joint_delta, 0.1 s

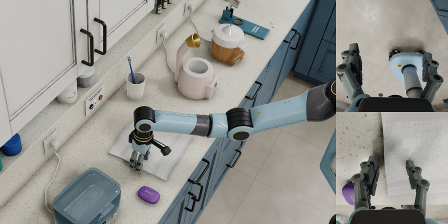R joints 58 14 42 8 -99 33, 632 -388 15, -1 1 -100, -69 -73 0, 53. L joints 48 0 55 0 -101 0, 616 241 -24, 0 0 -100, 0 -100 0, 104. Torso joints 446. Camera 965 681 1430, -25 -65 -71, -96 27 9

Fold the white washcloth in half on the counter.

R501500494499505499500
